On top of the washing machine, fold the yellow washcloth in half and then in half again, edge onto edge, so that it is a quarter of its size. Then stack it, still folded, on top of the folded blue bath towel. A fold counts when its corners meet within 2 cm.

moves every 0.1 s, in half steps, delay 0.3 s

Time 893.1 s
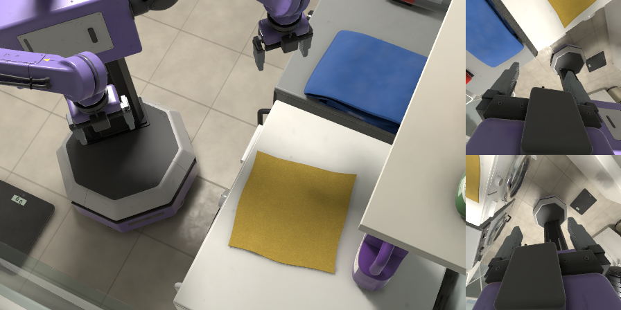C566 R421794394500600500406500466094e338741409 L514794439500600500406500466094e439727475

hold
L498502500
L496512498504498502500e508500498
L492530494512496506500e520502494
L484552490520492512500e538504490
L476574484526490514500e554506486
L468588480532488516500e568510486
L460600478538488514500e582516482
L452604476542486510500e592524482
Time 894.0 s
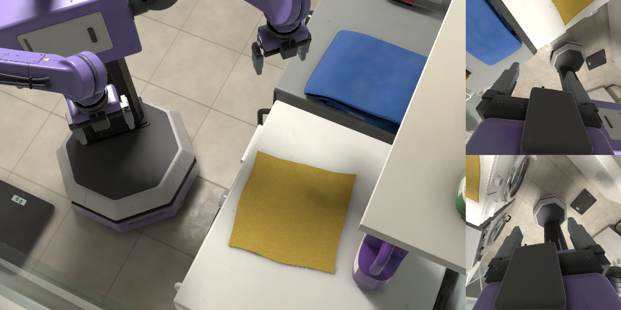C566 R420794394500600500406500466094e338741410 L512801437494599510407498462094e444728474

L446606470540488504500e600532482
L442602464534488496500e606540486
L442592458526488490500e610548492
L444580450516484484500e610558496
L448566440506480480500e610566502
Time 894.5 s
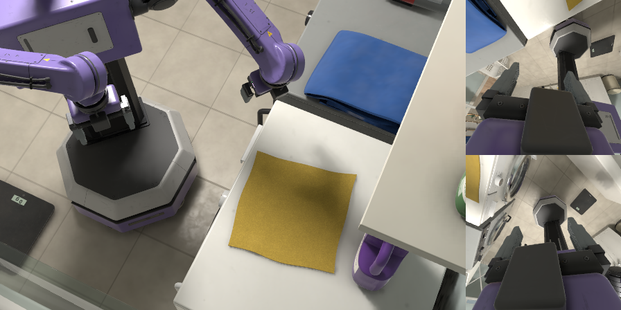C566 R421794394500600500406500466094e338741410 L503822432486593535411504455094e464733470

L454550432494474476500e604572510
L464532424482468476500e598574518
L476516422472460476500e590576526
L490500422466454478500e580574532
L504486428464448480500e570572536
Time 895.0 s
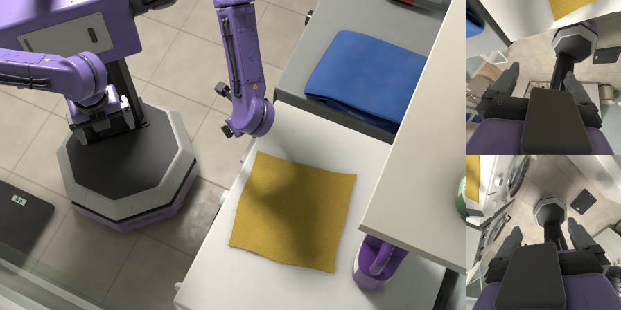C566 R421794394500600500406500466094e338741410 L490838418494591540422520441094e487747470

L518476434464446482500e558566538
L526472444464446486500e548560538
L530472456468452490500e538550534
L530474468474460492500e528540530
L524478478482470496500e520528522
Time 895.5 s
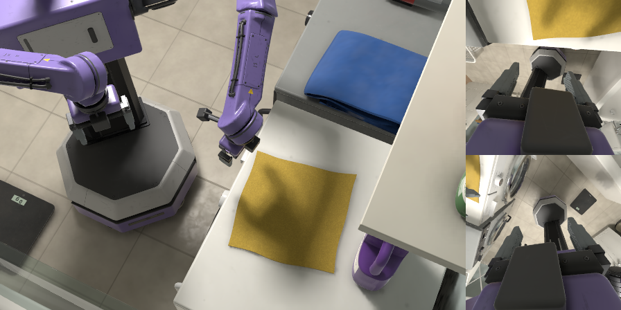C566 R421794394500600500406500466094e338741410 L491836404497599517449513415094e502762476

L516486488488480498500e512518512
hold
L502500498
hold
hold
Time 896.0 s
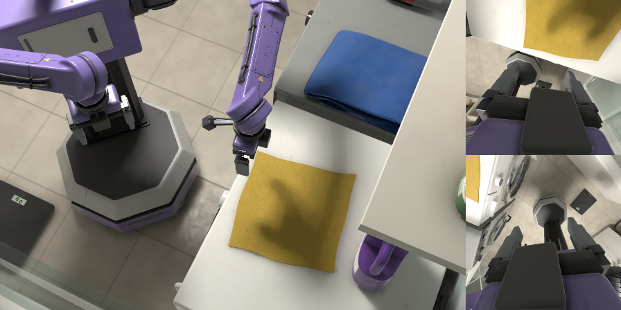C566 R421794394500600500406500466094e338740409 L496831398500600500473500404094e506768481

hold
L518514492500500498486
L538530484
L562550474
L576562470
L584570466500502500500
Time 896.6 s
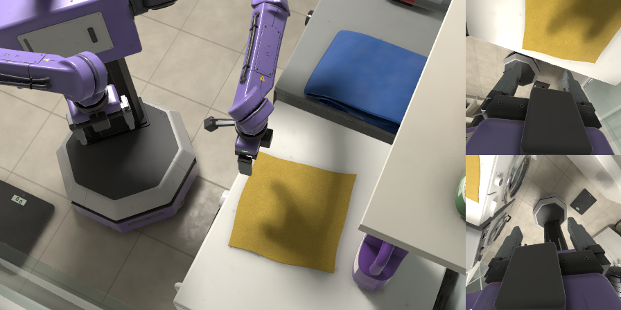C566 R420794394500600500406500466094e338740409 L499833397500600500473500404080e506769480

L588572464e500542454
L584570464
L576564468
L560556476
L540548484
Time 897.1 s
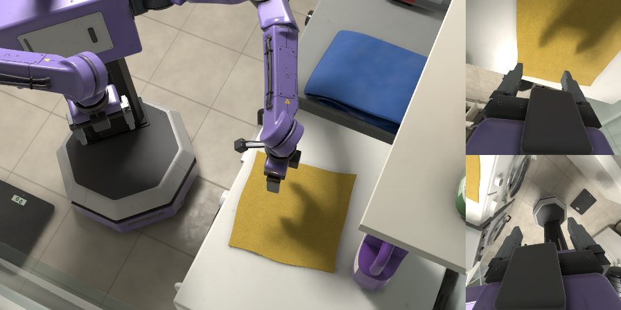C566 R421794394500600500406500466094e338741409 L516848389500600501472501404080e506777471

L522542490
L510540496
L504538498
L500534500
L500522498
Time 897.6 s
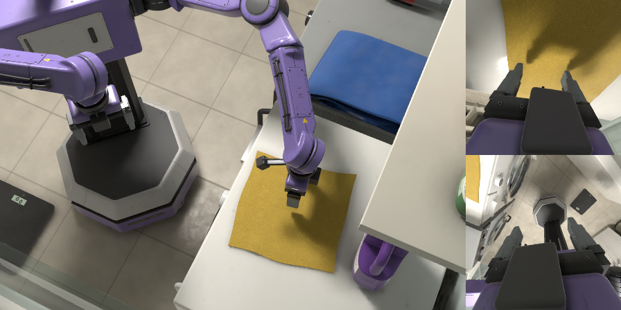C566 R421794394500600500406500466094e338741409 L525860386500600500472500404080e505782464

hold
L500502500
hold
hold
L506502526500506500500
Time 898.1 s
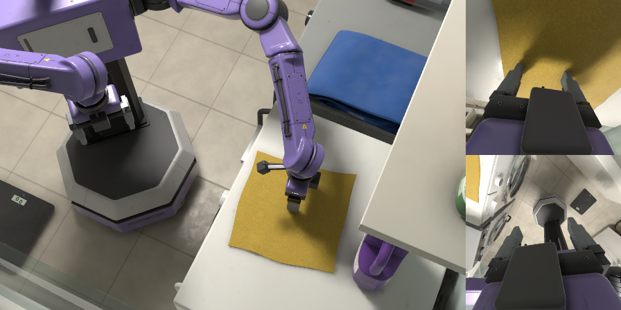C566 R420794394500600500406500466094e338741409 L525863386500600500472500404080e505784463

L512502554500512500500e526504556
L520502582500518500500
L524500592500518500500
L522500586502518500500
L516496572502516500500
R498500498 L510476546
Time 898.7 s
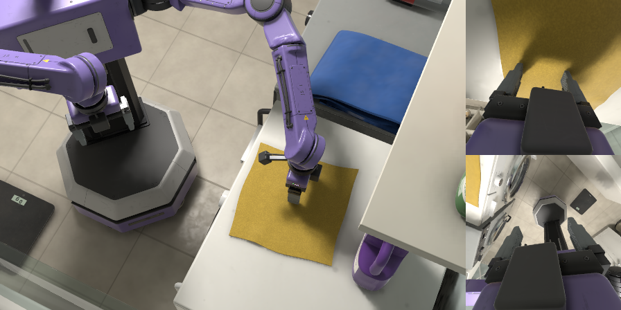C566 R420794394500600500406500466094e338741409 L528863397501600499464500407080e510784475

L502452526500504500490
L494442528500500502470
L484448550498500502500
L474470580496500504500
L468488598494500504500
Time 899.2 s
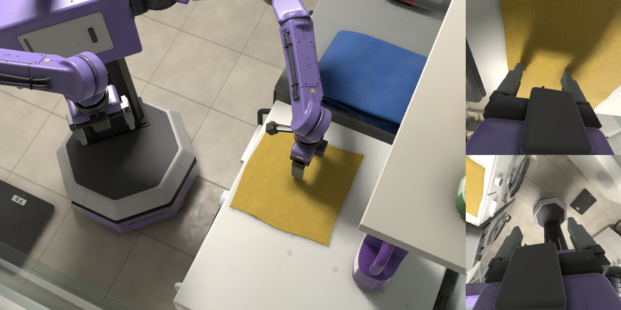C566 R421794394500600500406500466094e338741409 L530857407501600499458500409050e512784488

L468500594
L474502574496500502500
L484502544
hold
hold
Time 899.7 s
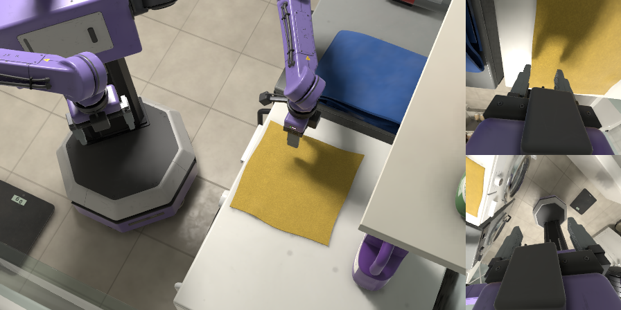C566 R421793394500600500406500466094e338741409 L525853424499600496458496410050e512795511

hold
hold
hold
hold
hold
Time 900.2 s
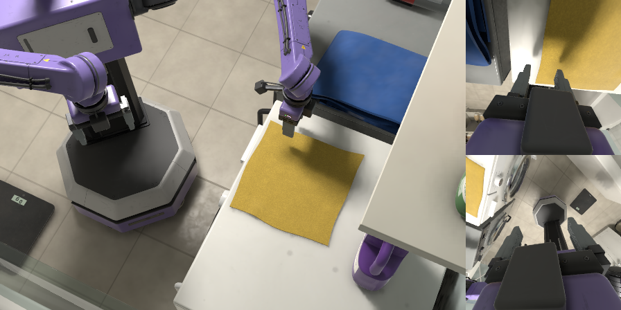C566 R420794394500600500406500466094e338741409 L524853428498600495458495410050e511798514

L500498502
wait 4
L500518494500498500500
L498534490500496500500
L500544488
L500542490500496500500
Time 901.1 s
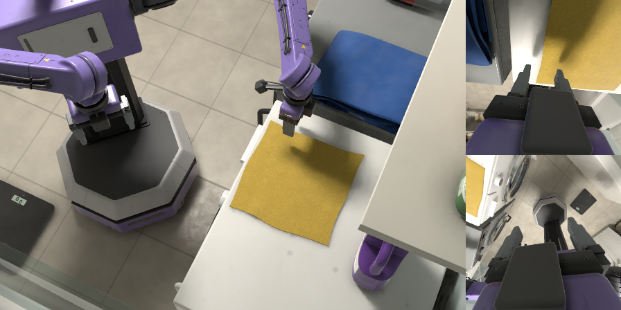C566 R420794394500600500406500466094e338741409 L524854428498600495458495409050e511798514

L500536494500498500500
L498534498500500500490
hold
L498510498500500500490
L496502494
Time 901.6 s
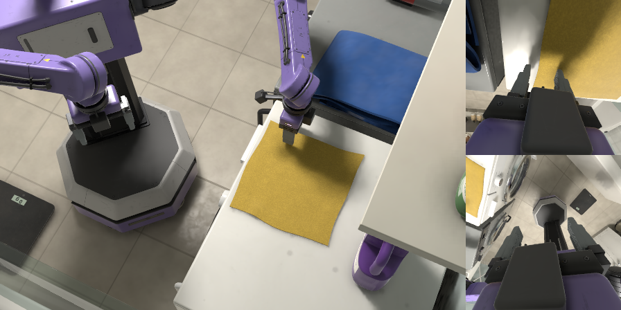C566 R421794394500600500406500466094e338741409 L523863426498600496460496409040e512796511

L494504490500500500490
L494504488
L494504486500500500490
L494504488
L494504486500500502493
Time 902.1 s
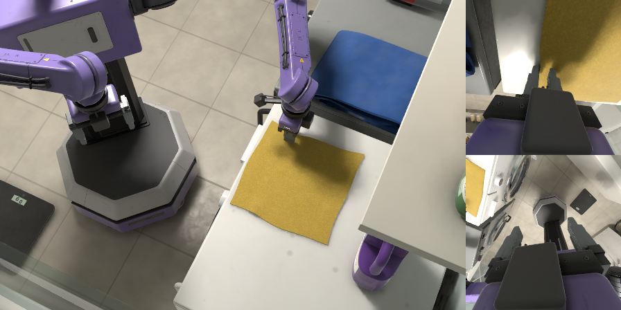C566 R420794394500600500406500466094e338741409 L523864425499600495460495409021e512795509

L494504486500500500493
L496506488
L496506492
L498502494
L496488494
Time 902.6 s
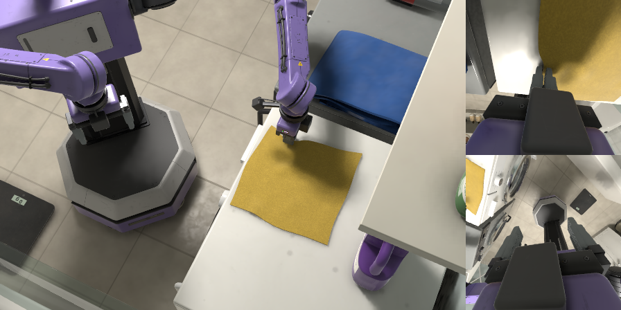C566 R420794394500600500406500466094e338741409 L522863422498600495460495409007e513792506

L496472490e500494494
L494464484506500494500e502488478
L492466482514500486500e502474460
L490472482522502478500e500458440
L492478484526502472495e494444426
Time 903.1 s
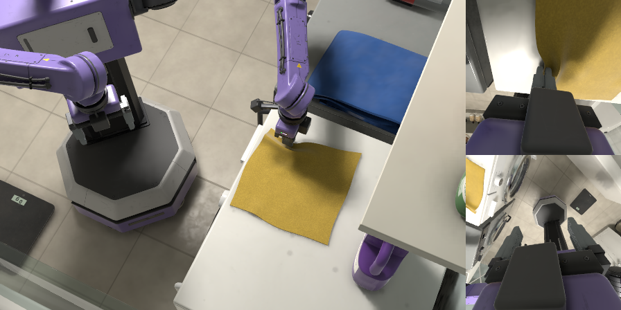C566 R421794394500600500406500466094e338741410 L521861420499600496460495409003e513791505

L492482484530502468500e490446420
L494484482530502466500e482444410
L492486478530504468500e476448406
L490486474530506468500e468452400
L486488468530506468500e462462398
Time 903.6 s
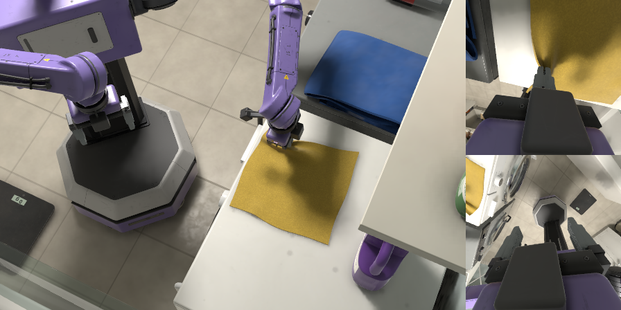C566 R420794394500600500406500466094e338741410 L519855417517598513460519410002e511781489

L484490460530508468500
L484492454528510468500
L482492452528512468500
L480492450522512470500
L478494448516512474500
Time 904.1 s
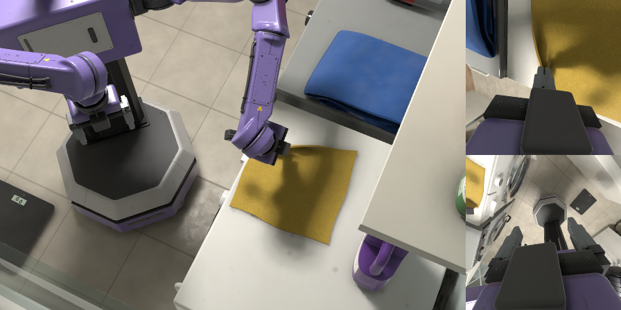C566 R420794394500600500406500466094e338741410 L516853409543583535465551421002e502772466

L476498444508512480500
L474500440504512482500e456516442
L474502438500512486500
L474504440498512486500
L476506444
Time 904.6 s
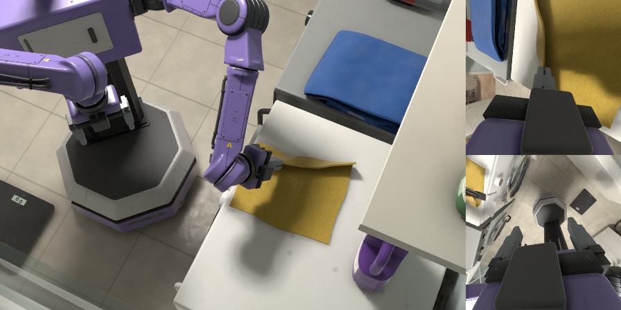C566 R420794394500600500406500466094e338741410 L512852398559570540470565431002e490772448

L476510450
L476510454
L478512458
L486508470
hold
